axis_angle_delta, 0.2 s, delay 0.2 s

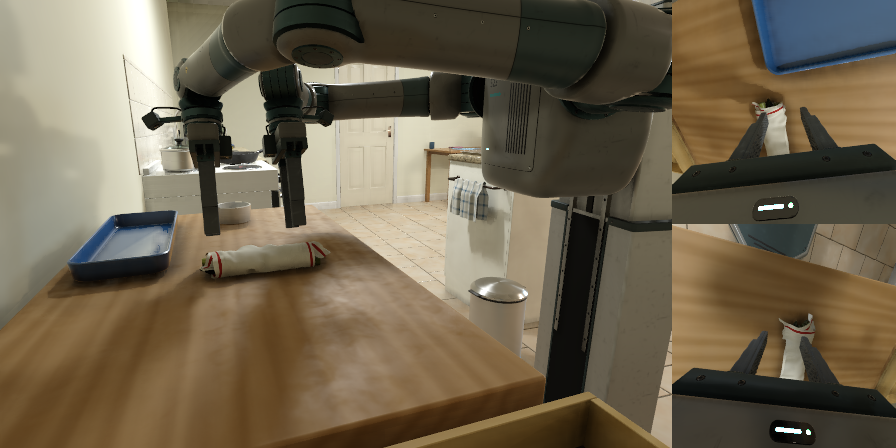R 541 23 64, -6 28 -96, -18 94 29, 60. L 684 56 64, -6 29 -96, 18 -94 -29, 60. Base. Camera 539 742 235, -10 -96 -24, -99 11 -2

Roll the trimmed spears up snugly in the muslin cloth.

right position: -0.5 2.9 0.4; rotation: -0.98 -0.18 0.00 11.0; gripper: 8.5
left position: -0.9 2.7 0.3; rotation: -0.99 -0.16 0.03 11.0; gripper: 8.5
base: 0.0 0.0 0.0
